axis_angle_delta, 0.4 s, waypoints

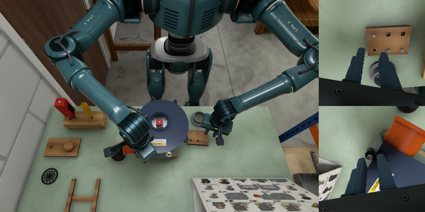R 539 -164 1015, 1 0 -100, -76 -64 -1, 18. L 417 121 881, 0 1 -100, -34 -94 0, 24. Base. Camera 710 -100 1635, -50 -1 -87, 0 100 -1

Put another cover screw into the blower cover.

right position: -4.0 -3.0 3.4; rotation: 0.03 -0.02 -1.00 0.6; gripper: 2.4
left position: -3.5 -3.3 -5.1; rotation: -0.02 -0.01 -1.00 18.6
base: 0.0 0.0 0.0
